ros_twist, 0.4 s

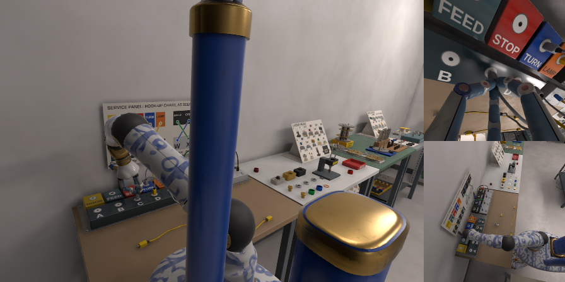R 635 28 90, 0 -28 -96, -1 -96 28, 3, tips 0 -7 145, 10 6 147, -9 5 147. Base. Camera -248 292 611, 76 -57 -30, -58 -81 6

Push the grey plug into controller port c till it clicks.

twist: {linear: {x: 0.001, y: 0.010, z: -0.016}, angular: {x: 0.00, y: 0.00, z: 0.00}}
gripper: {position: 0.000}
thumb: {thumb_x: 0.000, thumb_y: 0.000, thumb_z: 0.000}
index: {index_x: 0.000, index_y: 0.000, index_z: 0.000}
middle: {middle_x: 0.000, middle_y: 0.000, middle_z: 0.000}
cmd_vel: {linear: {x: 0.000, y: 0.000}, angular: {z: 0.000}}
